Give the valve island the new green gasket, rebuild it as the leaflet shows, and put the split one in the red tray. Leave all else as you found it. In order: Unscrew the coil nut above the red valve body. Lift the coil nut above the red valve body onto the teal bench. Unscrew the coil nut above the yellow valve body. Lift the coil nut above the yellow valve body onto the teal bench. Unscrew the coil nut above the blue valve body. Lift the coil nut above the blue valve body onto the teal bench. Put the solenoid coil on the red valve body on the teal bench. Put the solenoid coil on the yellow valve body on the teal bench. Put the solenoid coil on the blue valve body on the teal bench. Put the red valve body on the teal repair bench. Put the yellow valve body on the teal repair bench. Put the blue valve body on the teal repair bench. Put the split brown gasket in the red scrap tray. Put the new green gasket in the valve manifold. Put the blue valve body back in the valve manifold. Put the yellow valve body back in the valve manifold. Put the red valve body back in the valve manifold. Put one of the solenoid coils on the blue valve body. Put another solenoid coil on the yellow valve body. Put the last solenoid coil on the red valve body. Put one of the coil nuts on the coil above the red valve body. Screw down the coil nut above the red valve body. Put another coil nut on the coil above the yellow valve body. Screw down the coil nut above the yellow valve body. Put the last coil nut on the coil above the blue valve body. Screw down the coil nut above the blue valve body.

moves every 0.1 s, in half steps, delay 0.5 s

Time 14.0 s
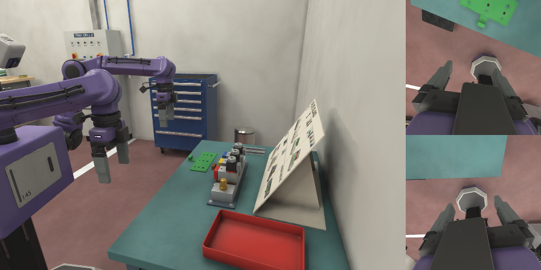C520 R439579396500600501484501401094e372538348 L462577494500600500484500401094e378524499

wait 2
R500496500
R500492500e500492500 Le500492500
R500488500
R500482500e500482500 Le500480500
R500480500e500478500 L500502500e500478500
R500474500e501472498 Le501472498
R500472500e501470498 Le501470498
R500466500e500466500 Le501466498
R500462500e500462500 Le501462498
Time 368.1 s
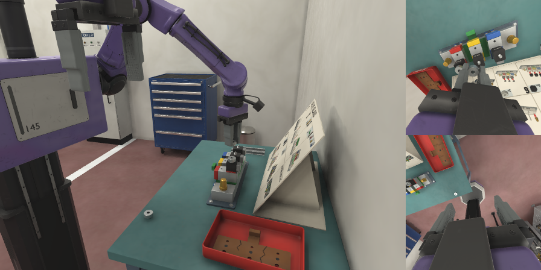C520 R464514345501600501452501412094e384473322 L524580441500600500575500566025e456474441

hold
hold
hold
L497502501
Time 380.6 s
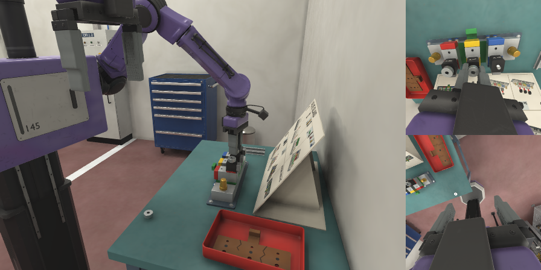C520 R464515345501600501452501412094e384473322 L526589443500600500558500581024e462479440

L498500499500642500500
L498500499499642502500
L498500499499644502500
L497500501499644502500
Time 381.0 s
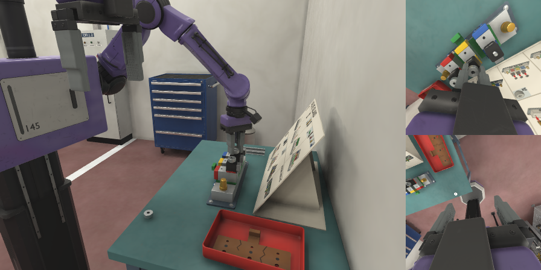C520 R464514345501600501452501412094e384473322 L526589443500600501596500528024e464477447

L497500501499642502500
L497500501499642502500e517512572
L497500501499642502500
L496500500500642500500
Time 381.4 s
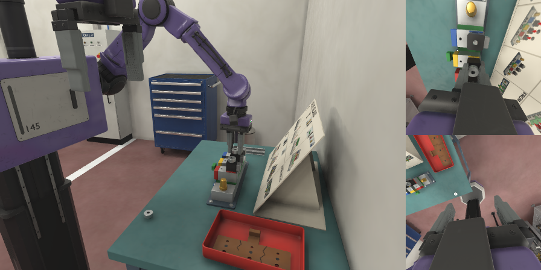C520 R464515345501600501452501412094e384473322 L526589443501600501586500449024e467476457

L496500500500642500500
L496500500500642500500e514530572
L496500503502644501500
L496500503502642501500
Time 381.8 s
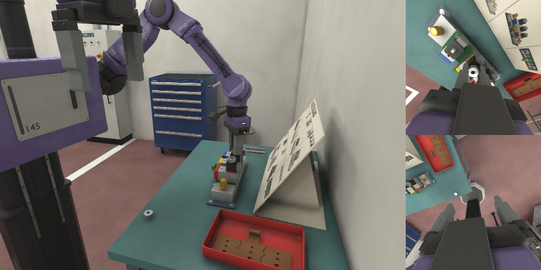C520 R464515345501600501452501412094e384473322 L526589443501600500521500402024e469477468

L496500503502642501500
L496500503502642501500e512544560
L496500503500644500500
L496500503500644500500
